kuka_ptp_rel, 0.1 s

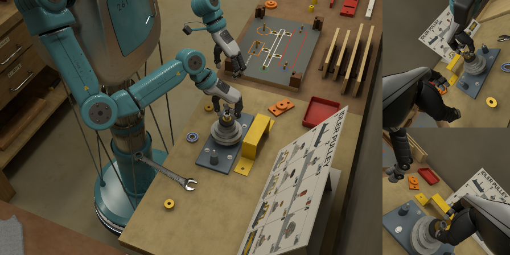R joints 29 20 -54 104 6 -79 52, 445 -71 983, 0 0 -100, 100 10 0, 18, tips 15 24 124, 16 70 126, 6 44 74. L joints 64 39 -99 121 21 -69 77, 384 89 1012, 0 0 -100, -94 34 0, 58, tips 15 -10 125, 24 -83 125, 6 -83 125. Torso joints 489. Base. Camera 730 -896 1899, -30 60 -74, 91 40 -4

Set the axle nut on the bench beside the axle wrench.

R: GRIP(13.4)
R: SET_thumb({thumb_x -0.1, thumb_y 2.7, thumb_z 0.0})
R: SET_index({index_x -0.5, index_y -2.6, index_z 0.0})
L: GRIP(58.0)
